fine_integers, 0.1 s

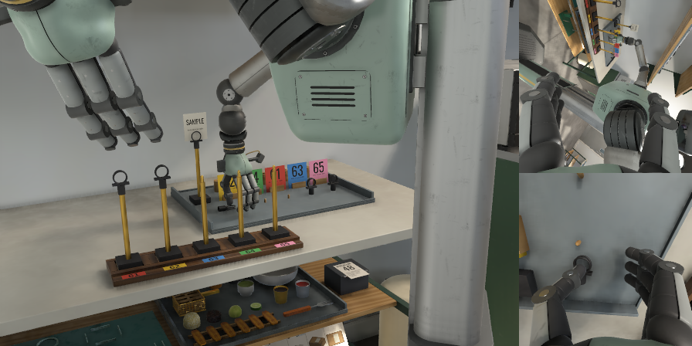R 447 -524 39, -3 1 -100, -84 53 3, 59, tips 0 -39 145, 23 37 146, 0 37 147, -23 37 146. L 206 366 495, 11 -87 -47, 24 -44 87, 126, tips 0 76 145, 23 -74 147, 0 -74 147, -23 -74 147. Base. Camera -89 827 527, 32 -91 -27, -95 -32 -3
44737,-52402,3949,15068,-27351,-413,5895,0,-3934,14455,2303,3739,14639,0,3732,14667,-2303,3701,14613,20638,36561,49531,20389,3148,-374,12610,0,7572,14488,2303,-7403,14656,0,-7403,14656,-2303,-7402,14656,0,0,0

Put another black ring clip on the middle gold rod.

45645,-52294,4871,14622,-27671,-351,5953,0,-3956,14460,2303,3813,14640,0,3754,14669,-2303,3651,14615,20632,36560,49531,20386,3151,-375,12610,0,7574,14486,2303,-7410,14652,0,-7410,14652,-2303,-7410,14652,-2,-10,1
